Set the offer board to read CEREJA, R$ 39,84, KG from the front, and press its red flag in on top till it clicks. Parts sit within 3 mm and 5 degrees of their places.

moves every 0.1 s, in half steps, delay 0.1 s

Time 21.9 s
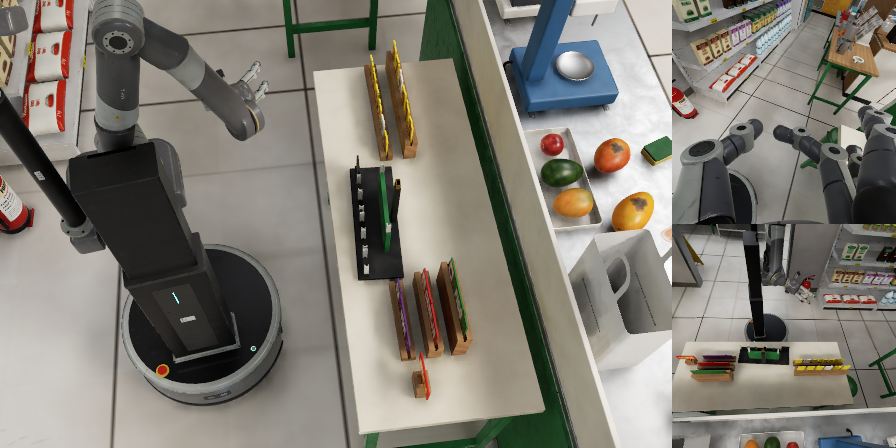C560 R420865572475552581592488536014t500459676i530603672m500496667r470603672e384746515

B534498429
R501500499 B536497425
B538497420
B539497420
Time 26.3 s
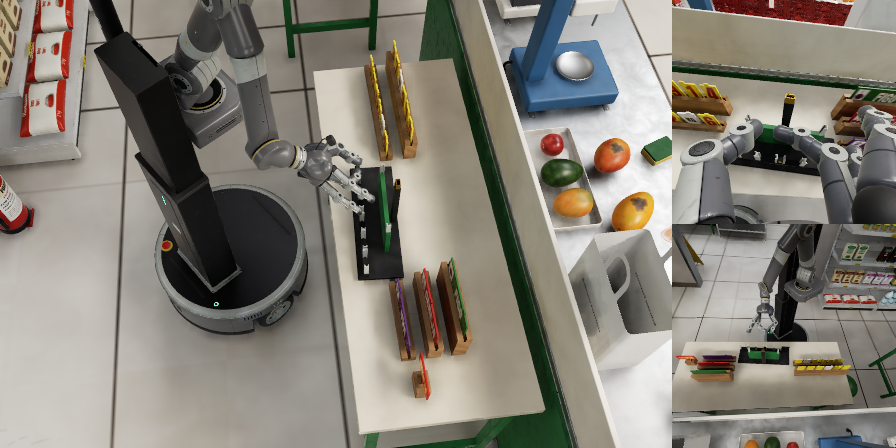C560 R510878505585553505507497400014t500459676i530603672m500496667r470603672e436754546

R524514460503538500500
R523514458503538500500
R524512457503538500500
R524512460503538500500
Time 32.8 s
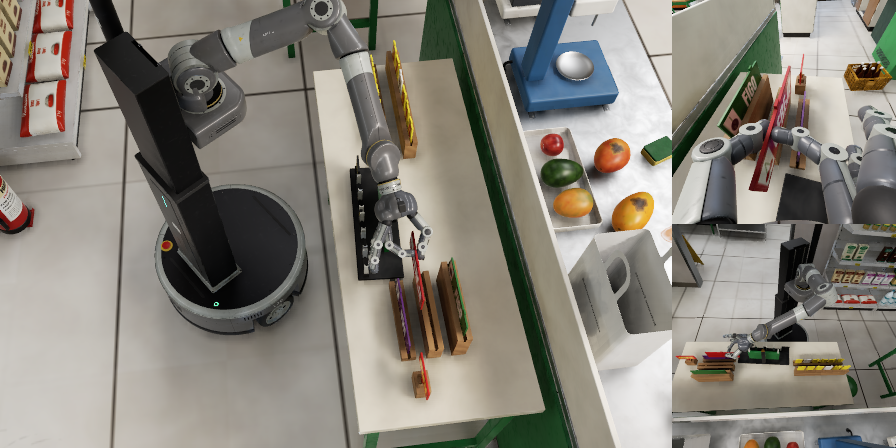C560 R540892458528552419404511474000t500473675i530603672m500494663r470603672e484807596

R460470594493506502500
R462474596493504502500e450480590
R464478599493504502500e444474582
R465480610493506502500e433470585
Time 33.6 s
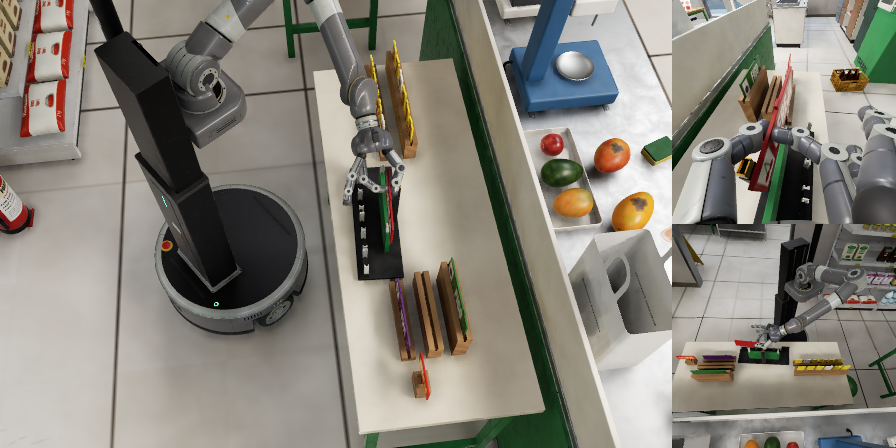C560 R525883502523546414403508478000t500473675i530603672m500494663r470603672e459796629

R498502575e464474515
R501510554e482480502
R503518525e499496499
R503518508e507510501
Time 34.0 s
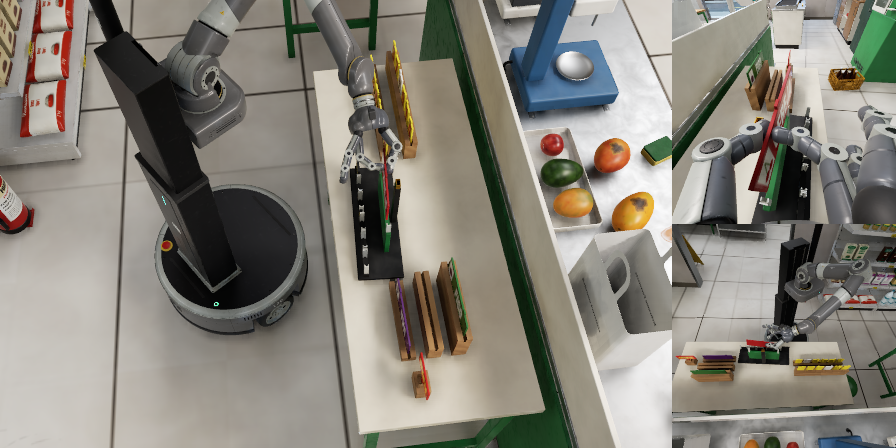C560 R524884516522546414403508479000t500473675i530603672m500494663r470603672e454792631

R501512501e506510503
R500504500e503504500
hold
hold
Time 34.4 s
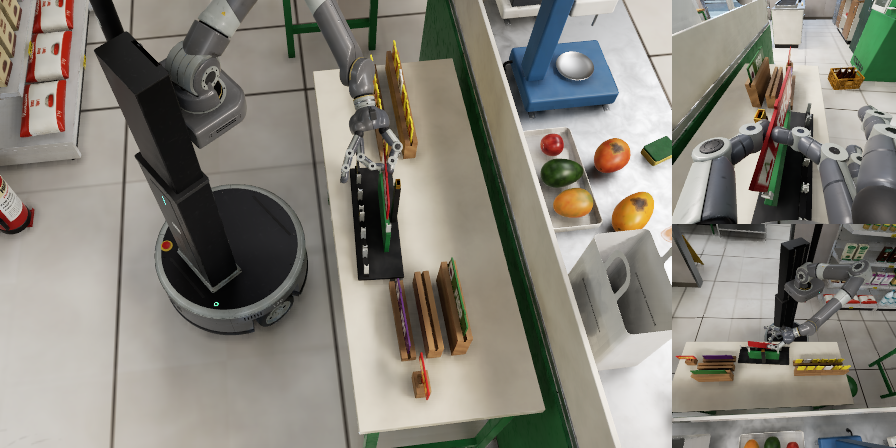C560 R524886516522546414403507479000t500473675i530603672m500494663r470603672e454793632

hold
hold
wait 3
R500506500499498499500
R503512500498494496500
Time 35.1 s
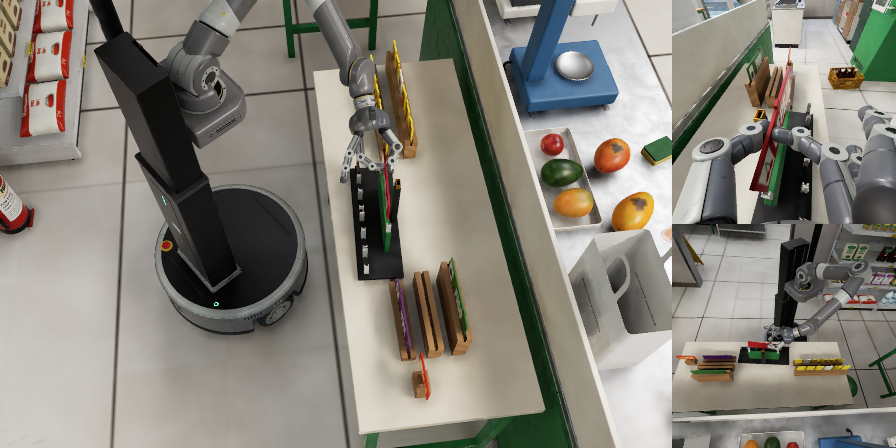C560 R524887516523545414403508478000t500473675i530603672m500494663r470603672e454794632

R501520501
R500524503499498499500
R500522500
R500516500503500500500
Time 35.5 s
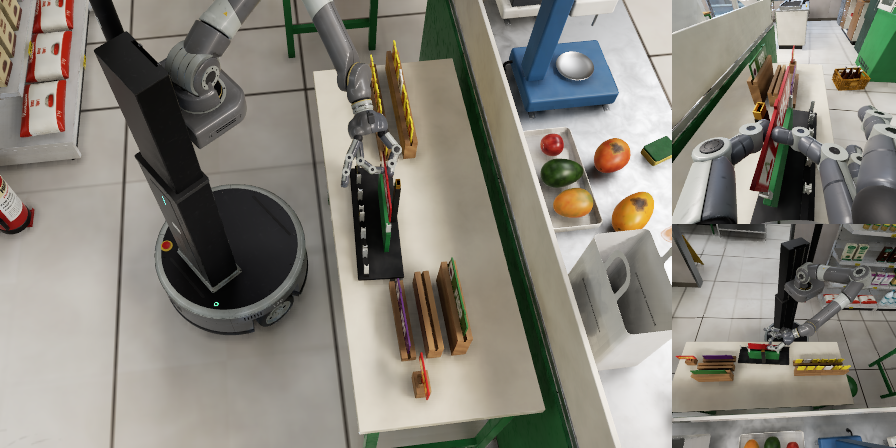C560 R524891517525544414403509476000t500473675i530603672m500494663r470603672e455801636

R500512500506500500500
R500512497507500501500
R500518497508500500500
R500522497508500500500
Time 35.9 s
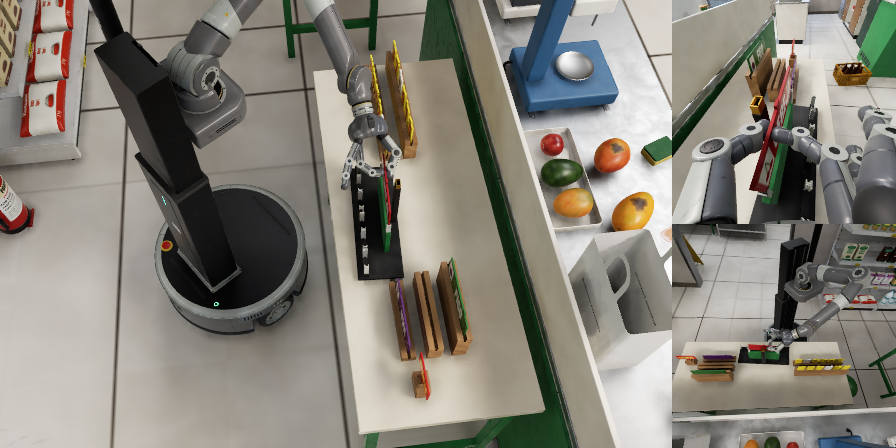C560 R524895516525549416403510477000t500473675i530603672m500494663r470603672e457800634

R498522496507500501500
R500520497
R501516499503498500500
R500510500
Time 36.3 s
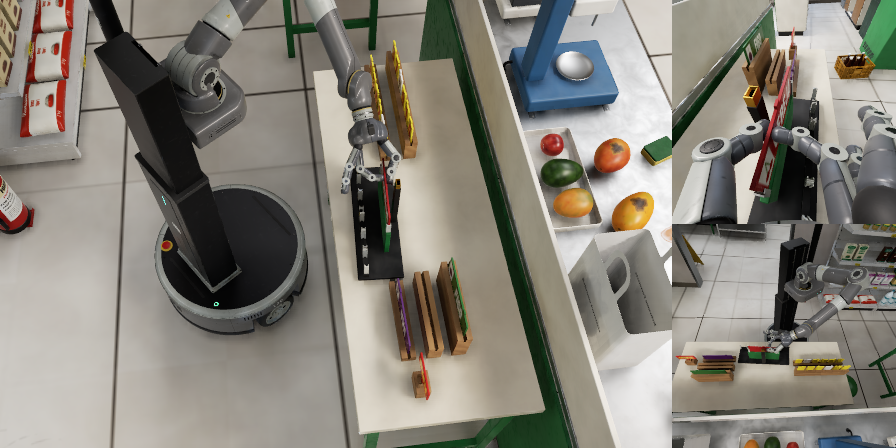C560 R524899516525552418403511477000t500473675i530603672m500494663r470603672e459801632

hold
hold
hold
Rt500486500m500503503
Rt500487500m500504504
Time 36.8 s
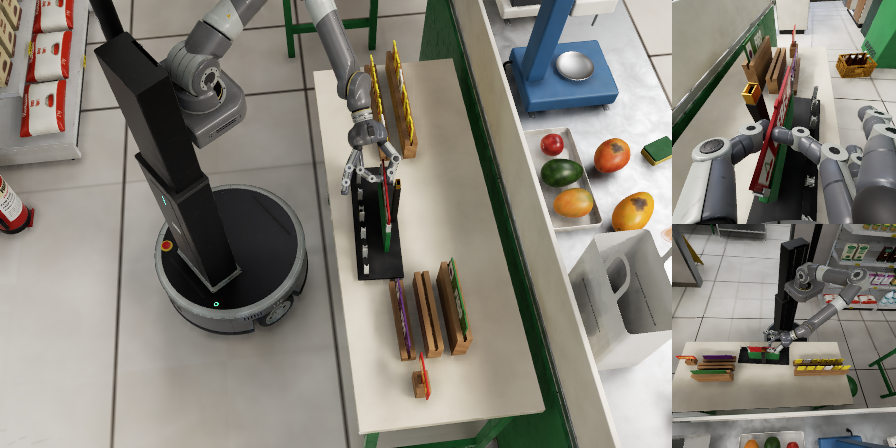C560 R524900516526552418403511477000t500471675i530603672m500494663r470603672e459802633

Rt500487500
Rt500489500
Rt500496500m500500501
Rt500500501m500499500
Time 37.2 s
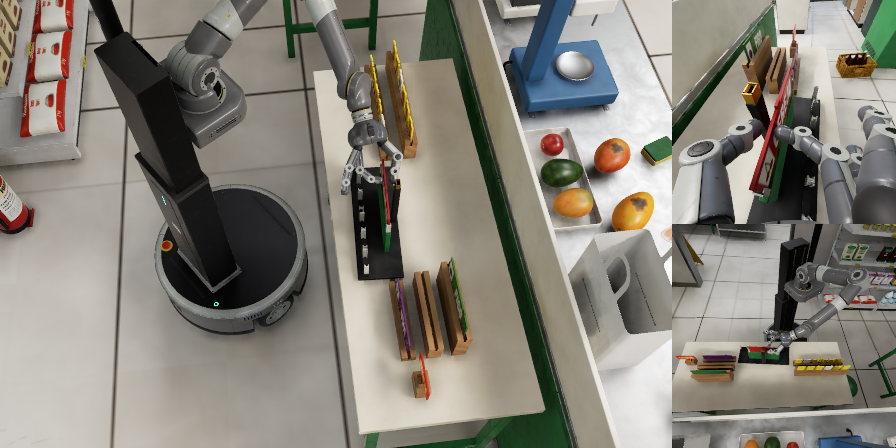C560 R524900516526552418403511477016t500458676i530603672m500497667r470603672e459802633

hold
Rm500499500
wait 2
R499480499
R496458502
R496454510
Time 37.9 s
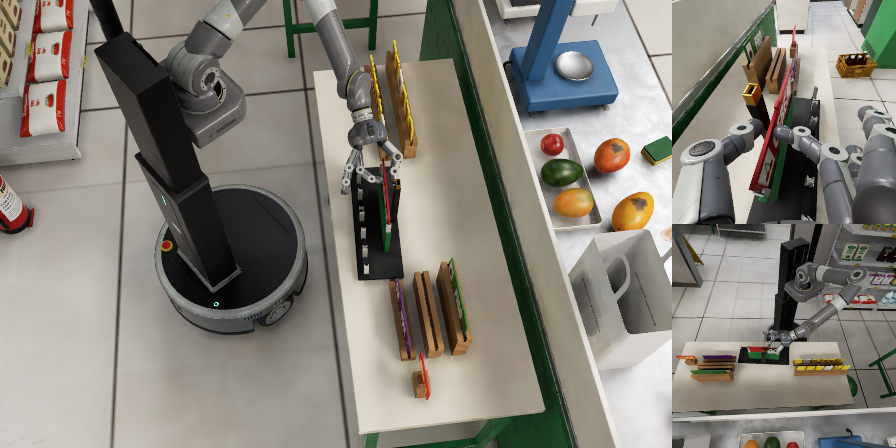C560 R524897516526552418403511476014t500459676i530603672m500497667r470603672e457797632

R498460523
R503472552
R506482578
R508492596501500501500e464458494
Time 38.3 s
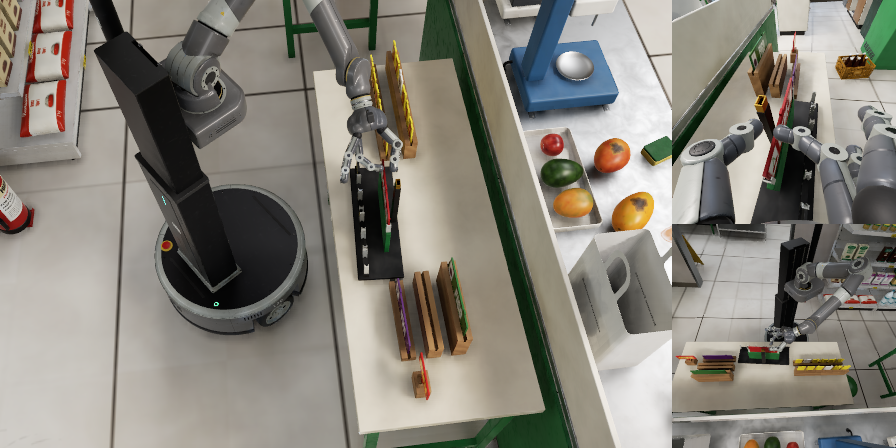C560 R524889524526552419403511476014t500459676i530603672m500496667r470603672e450787631

R508500604e470460488
R511504607503500500500e478468485
R511506607504500501500e488472483
R513508609504500501500e494482489
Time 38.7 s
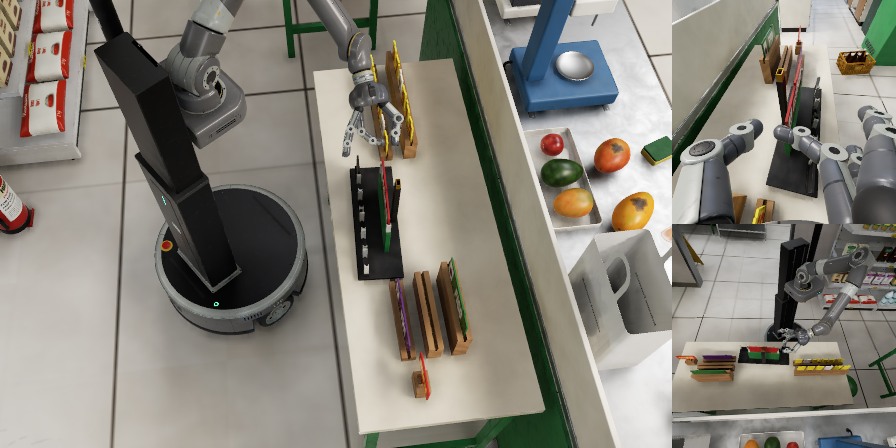C560 R526889547526554420404511476014t500459676i530603672m500496667r470603672e444779628

R513512609504500501500e500492492
R511514607504500501500e504496493
R511514607506498500500e511500491
R511514607506498500500e515504490
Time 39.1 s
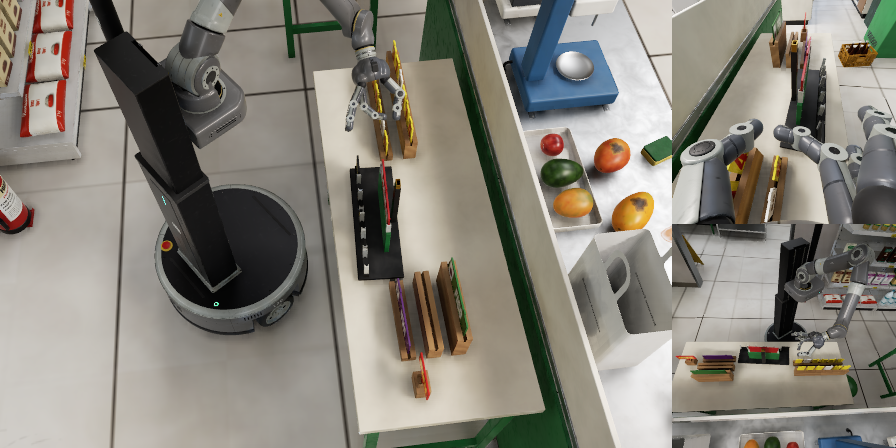C560 R528891571526556422404511476014t500459676i530603672m500496667r470603672e445778626

R513514606504500501500e518512495
R514514607504500501500e524516495
R513514609504498501500e528518494
R511512607506498500500e530522498
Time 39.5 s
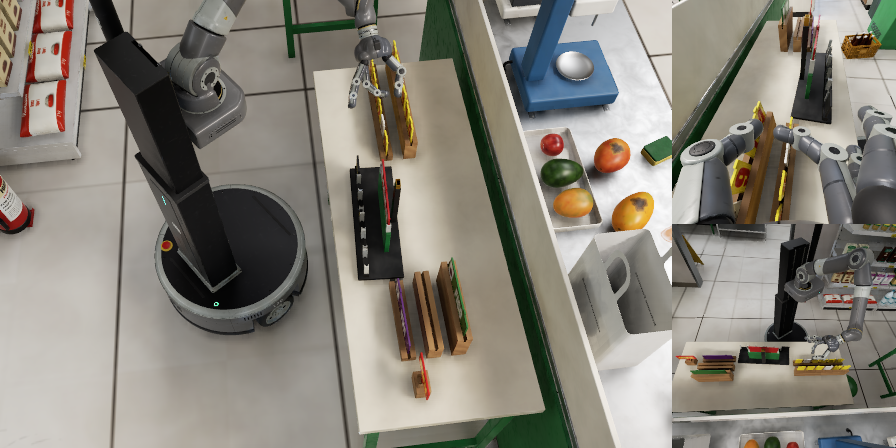C560 R531894596526559424404511475014t500459676i530603672m500496667r470603672e450781625

R513512606506498500500e532528498
R513512606e538538498
R513510606503498500500e541544498
R511510607504498501500e540550502
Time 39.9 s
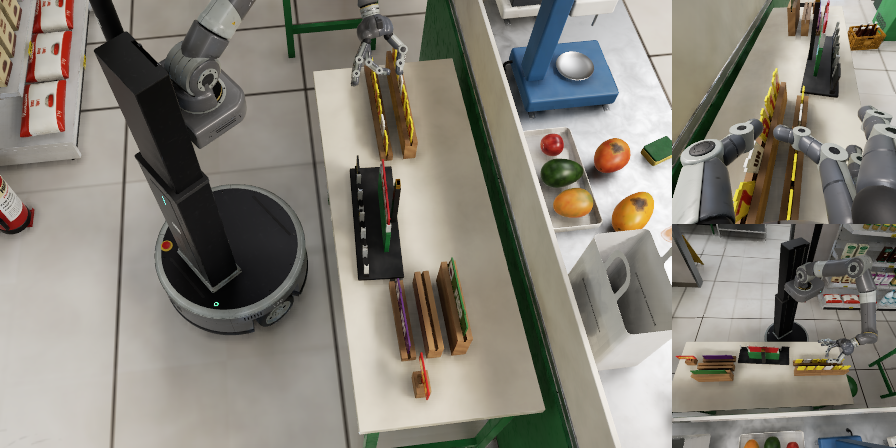C560 R533896620527561426404512475014t500459676i530603672m500496667r470603672e458789625

R510510606e538560506
R511510602501500499500e536570512
R512510594501500499500e530576515
R509512578e524574515
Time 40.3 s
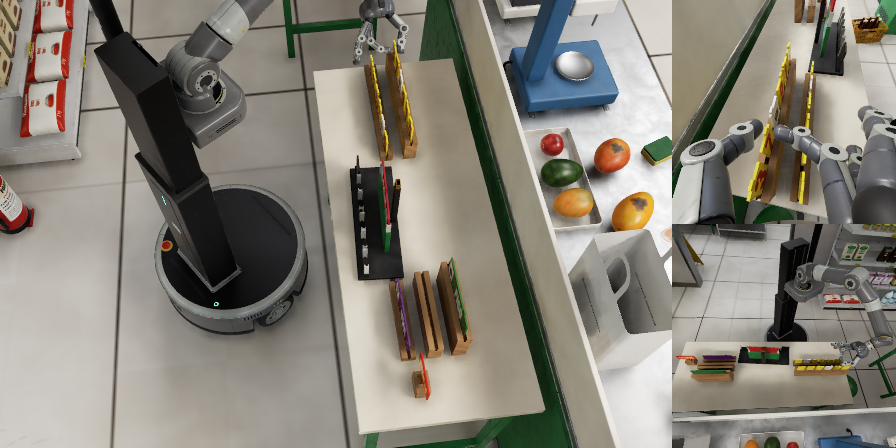C560 R535898643527563427404512475014t500459676i530603672m500496667r470603672e466805628

R506516558e517566514
R505520530e507542510
R502522507e503520506
R500514500e501506499
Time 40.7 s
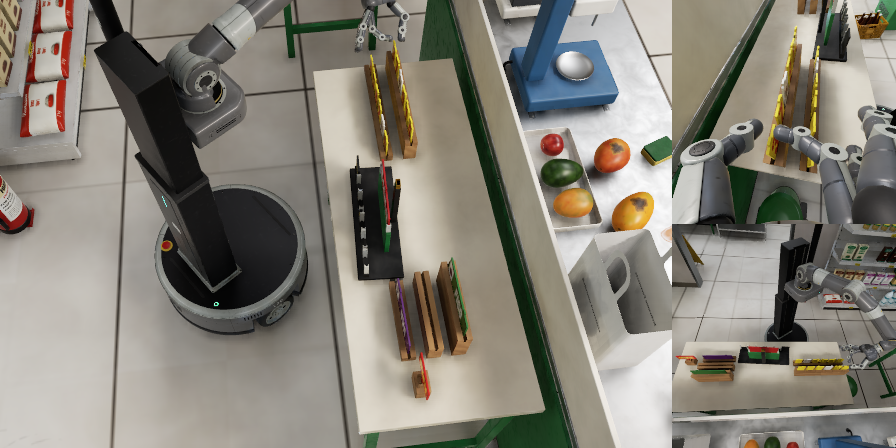C560 R536901653527563427404512475014t500459676i530603672m500496667r470603672e468815630

hold
hold
hold
R500518500501498499500
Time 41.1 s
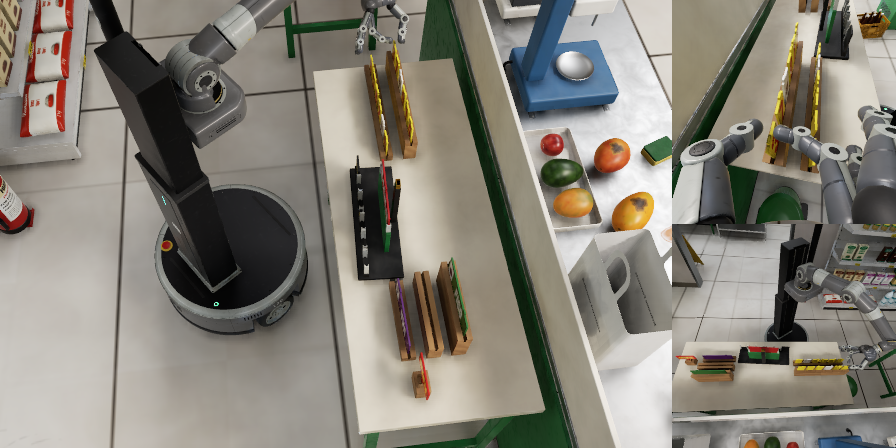C560 R536903653527563427404512474014t500459676i530603672m500496667r470603672e468815630

R499534501
R500540503500498500500
R503536503
R503526500
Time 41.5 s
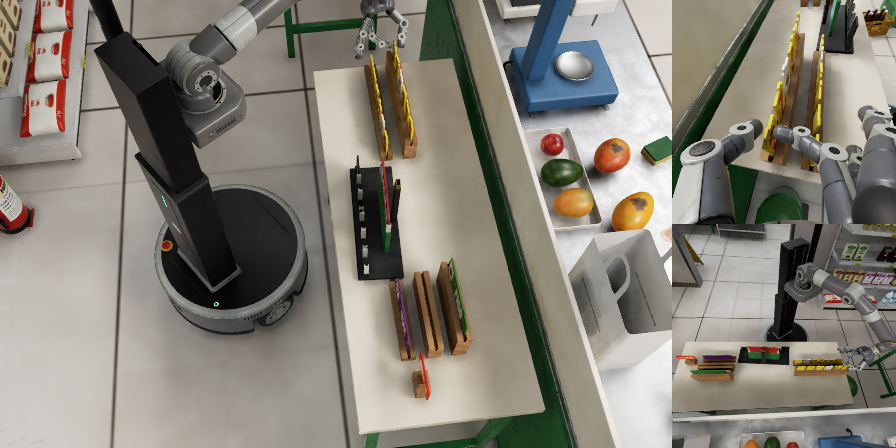C560 R536911654528563428404512473014t500459676i530603672m500496667r470603672e469820631

R504514498
R503508500
hold
hold
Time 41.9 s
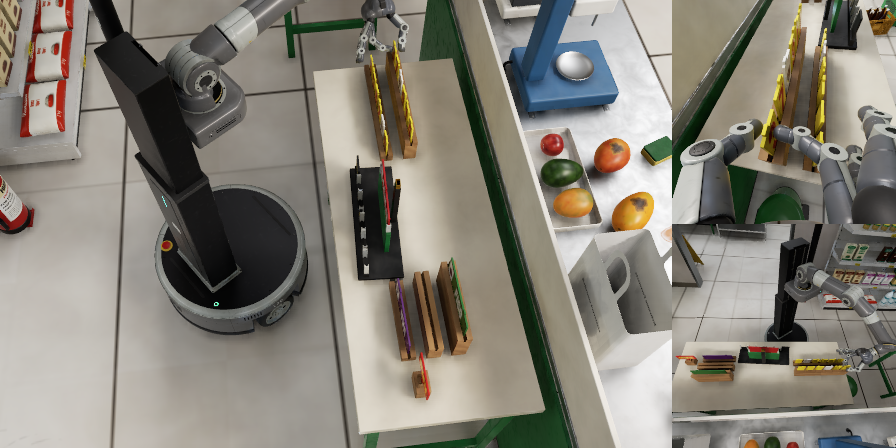C560 R537913654529563428404513473014t500459676i530603672m500496667r470603672e469822632

hold
Rt500512500m500494495
Rt500514500m500490493
Rt500520496m500490493
Rt500520494m500491493
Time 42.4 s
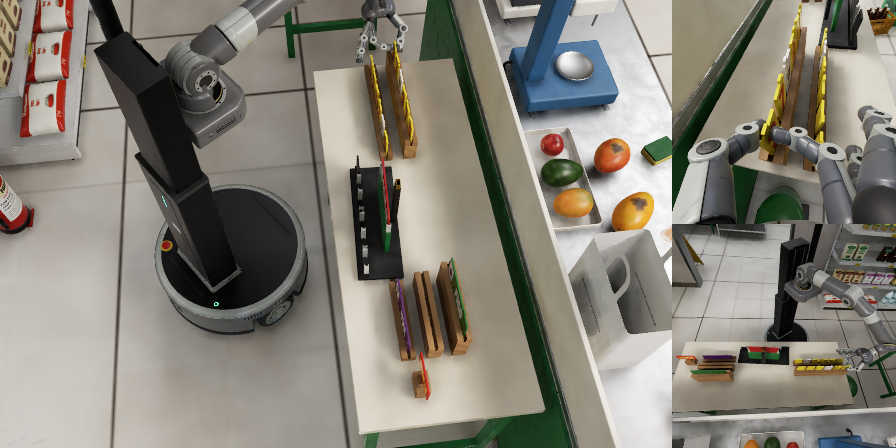C560 R537913654529563428404513473000t500469676i530603672m500491663r470603672e469822632

Rt500523491m500491492
Rt500523491
Rt500523491
Rt500522490
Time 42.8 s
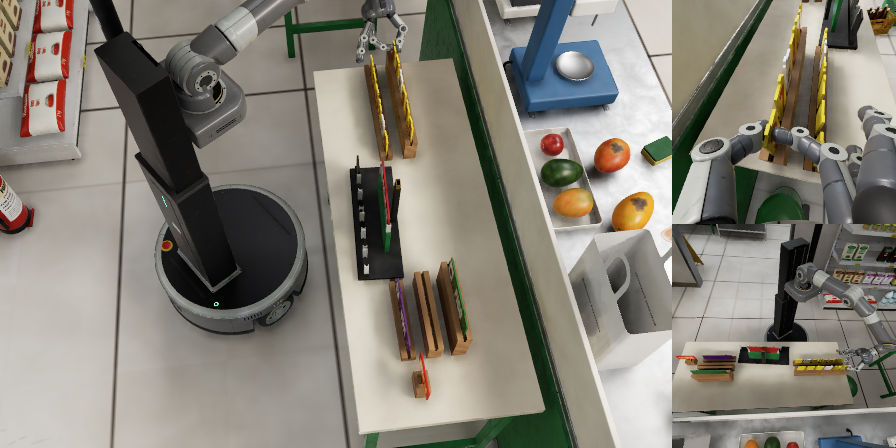C560 R537913654529563428404513473000t500472675i530603672m500494663r470603672e469822632

hold
Rm500487493
hold
hold
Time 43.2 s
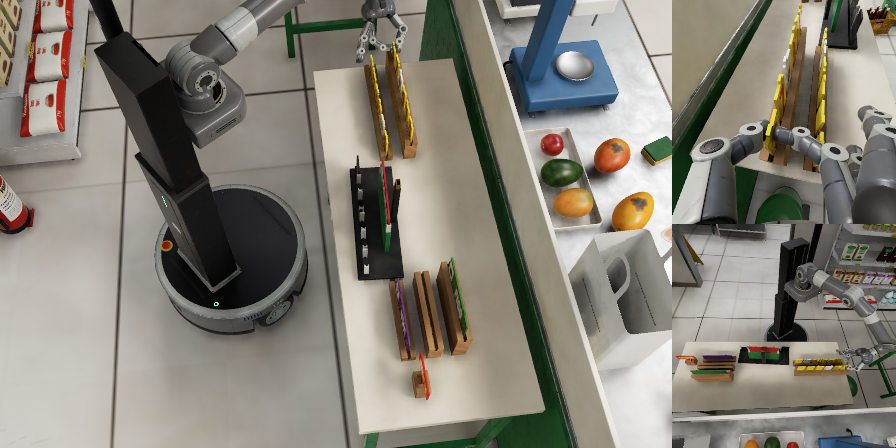C560 R537913654529563428404513473000t500473675i530603672m500495663r470603672e469822632

R499478501
R497460497
R488454486
R478462471
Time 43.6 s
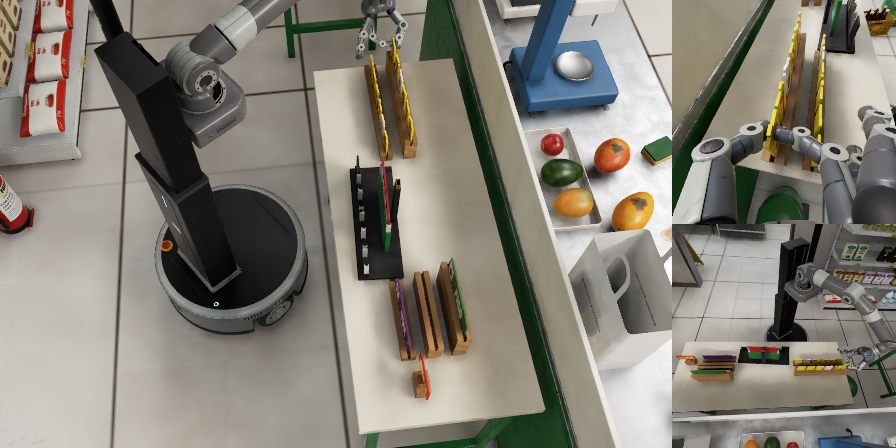C560 R536906653529563428405513473000t500474674i530603672m500495664r470603672e468815630

R466468449
R457476426e500416448
R455482408499504501500e501422441
R461490399e500432442
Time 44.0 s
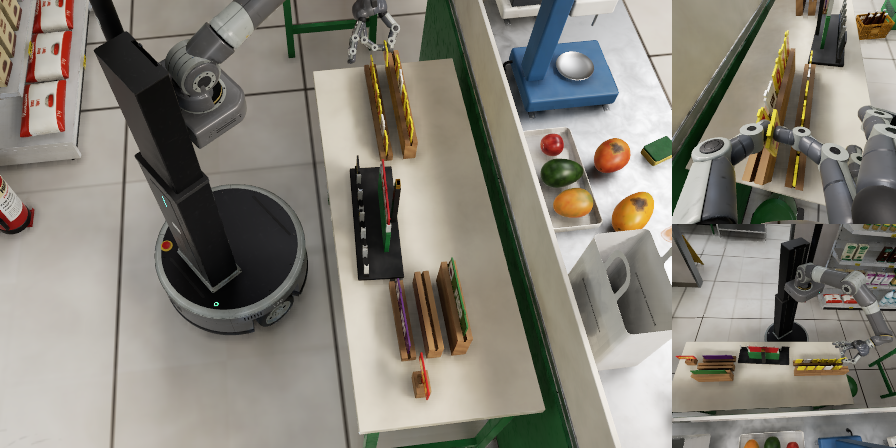C560 R527901638529563428405513473000t500474674i530603672m500495664r470603672e468797619

R468496398499504501500e499440443
R472500396500506503500e499450443
R477502393e500456442
R483502393500504503500e500462442
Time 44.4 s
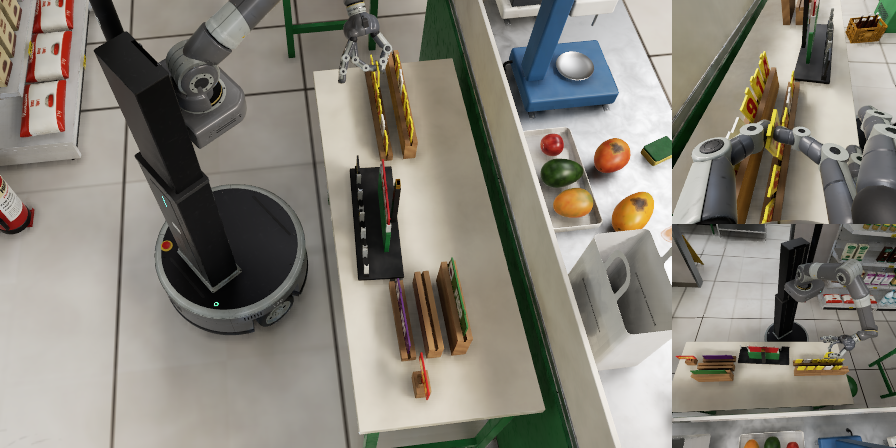C560 R521900614527563427404512475000t500474674i530603672m500495664r470603672e467785606

R486502393499506501500e500468445
R486504393499506501500
R487504391500504503500
R489504393500504503500
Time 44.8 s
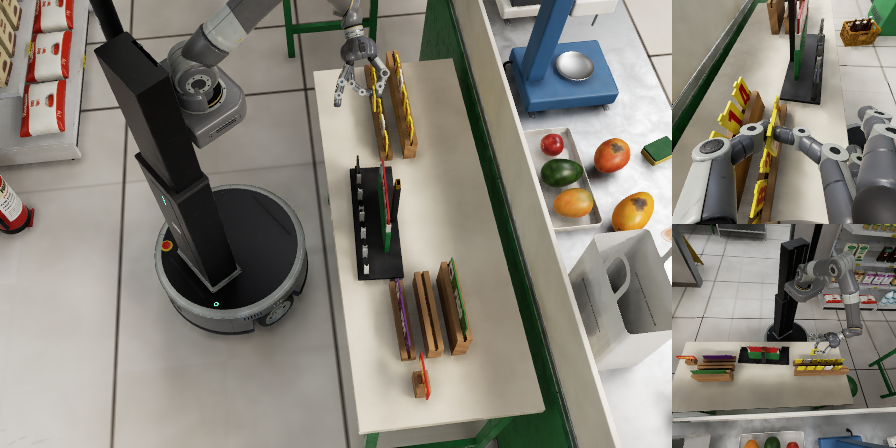C560 R518901590524563427403511478000t500474674i530603672m500495664r470603672e467778594

R489504393e497478445
R487504394499504501500e496480444
R484504394e494482448
R483504396500504500500e492482448
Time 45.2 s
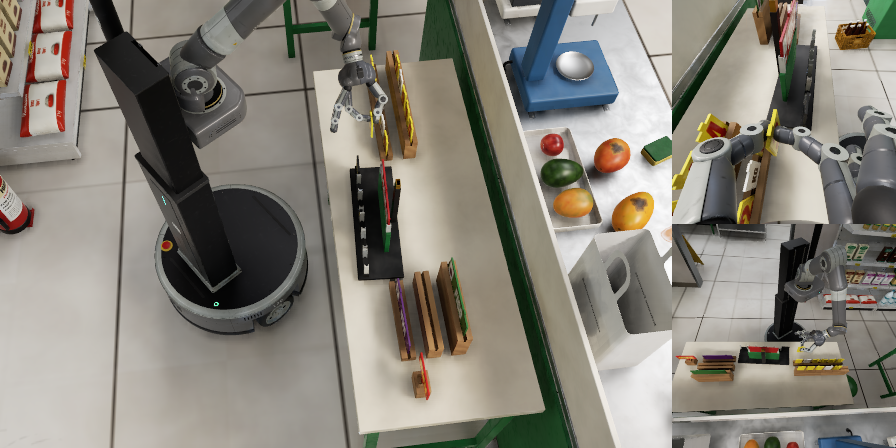C560 R516902566522563426403510480000t500474674i530603672m500496664r470603672e466773582

R480504393e490482449
R479504394e489484451
R475504402e489486454
R472506410500502503500
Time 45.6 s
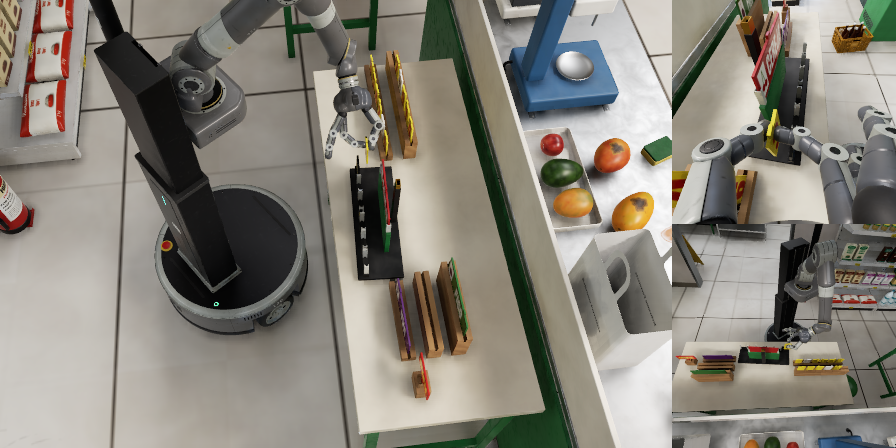C560 R511904543521563425402510482000t500474674i530603672m500496664r470603672e464770571

R477510428
R482514447500500500500
R488518472
R494518492
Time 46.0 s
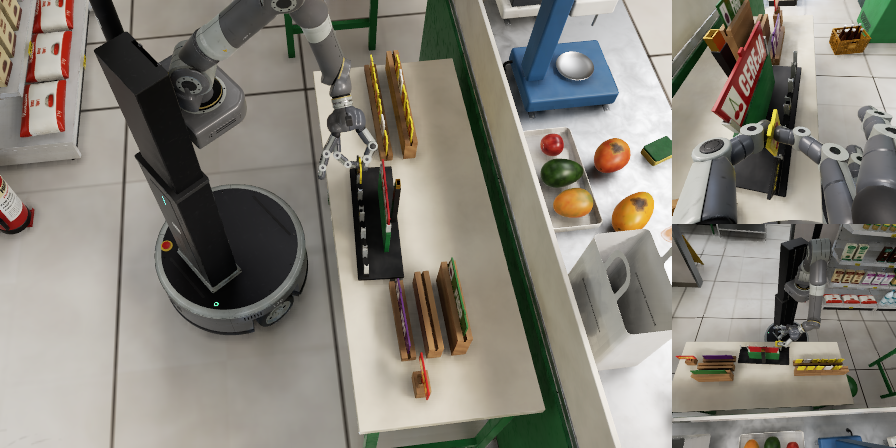C560 R507907531520564426402510482000t500474674i530603672m500496665r470603672e464770566

R500512500
R501504501
hold
hold
R503504503500502500500
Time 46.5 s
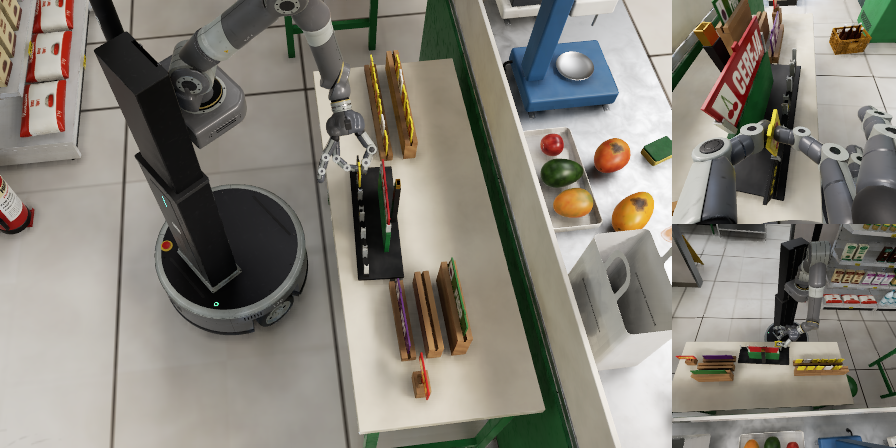C560 R507908531520564425402510482000t500474674i530603672m500496665r470603672e465771567

R506510503499504501500
R504516501
R503518500e517518497
R499524499e518522495
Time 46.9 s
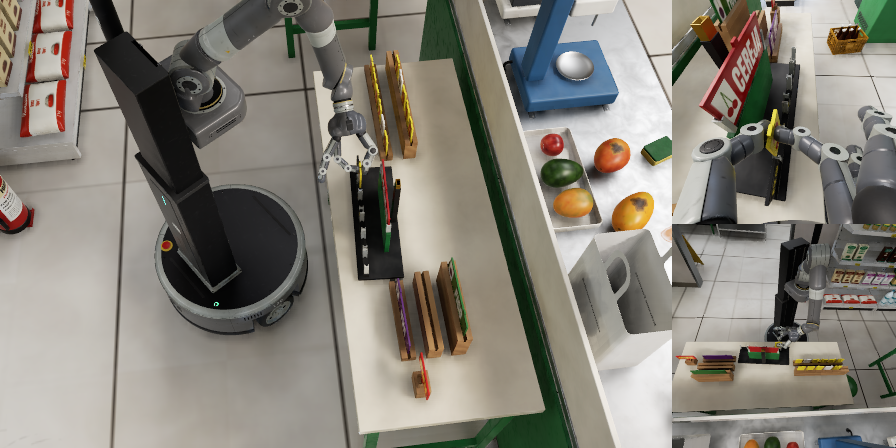C560 R508911531518563425402509484000t500474674i530603672m500496665r470603672e468774567

R500532500e523526499
R501536501e524528504
R500532500e523528502
R500524500e516522501
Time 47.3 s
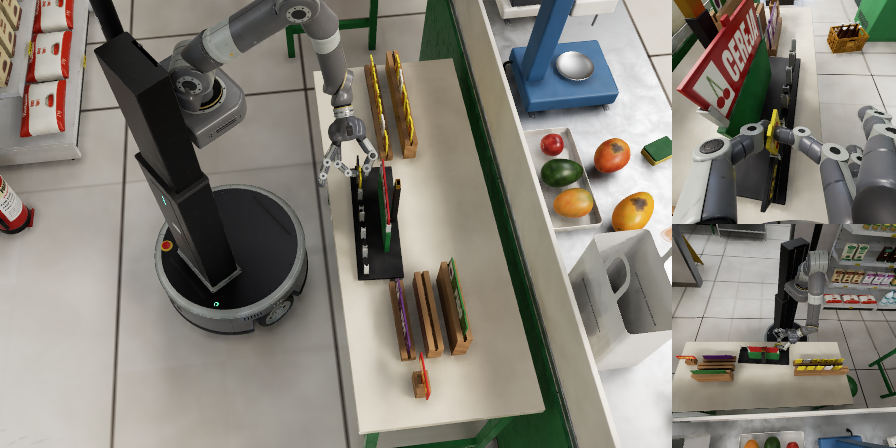C560 R508918531518563425402509484000t500474674i530603672m500496665r470603672e473780567

R500518500e511516503
R500512500e507510501
R500508500e506506500
Re503504500
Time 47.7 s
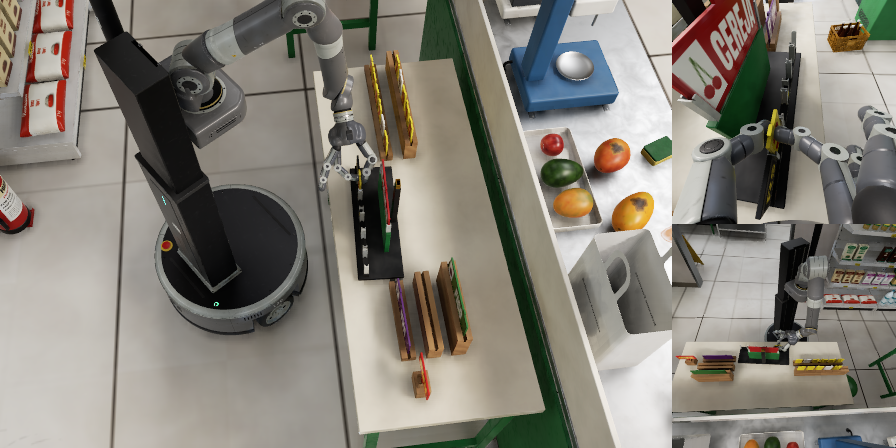C560 R507922531518563425402509484000t500474674i530603672m500496665r470603672e475783567

hold
hold
Rt500487500m500503503
Rm500504504
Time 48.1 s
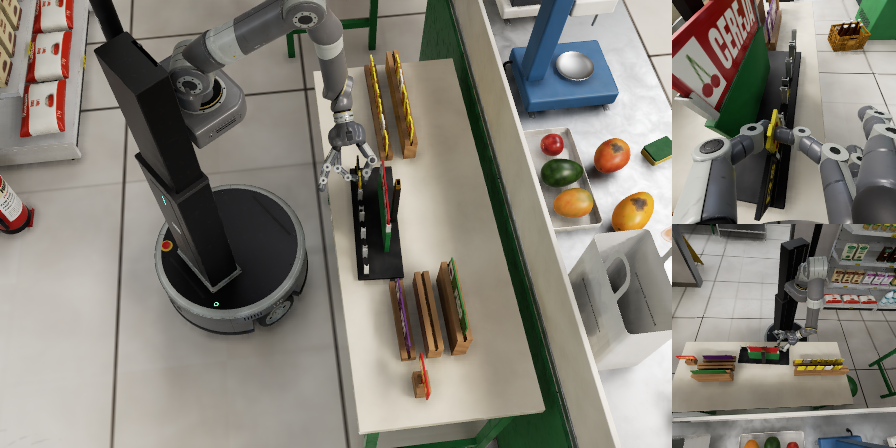C560 R507922531518563425402509484000t500473674i530603672m500495665r470603672e475783567

Rt500487500m500505504
Rt500489500m500504503
Rt500496501m500500501
Rm500498500
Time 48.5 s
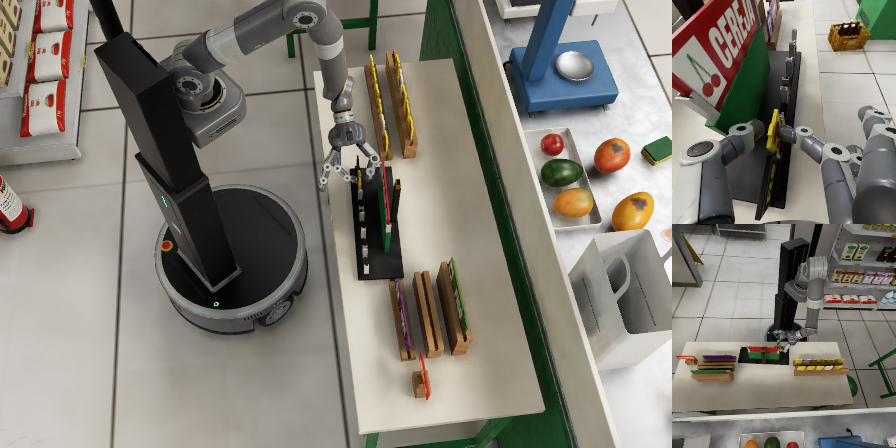C560 R508922531518563425402509484018t500459674i530603672m500500669r470603672e475783567

hold
Rt500500501
hold
hold
R499480501
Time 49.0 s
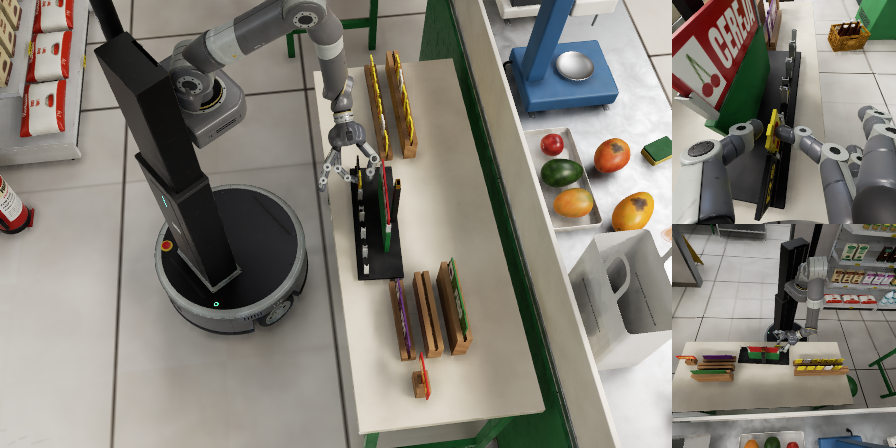C560 R508922531518563425402509484016t500459675i530603672m500498669r470603672e475783567

R496460502
R496454507
R503458517e473470502
R518468539499500499500e485484513
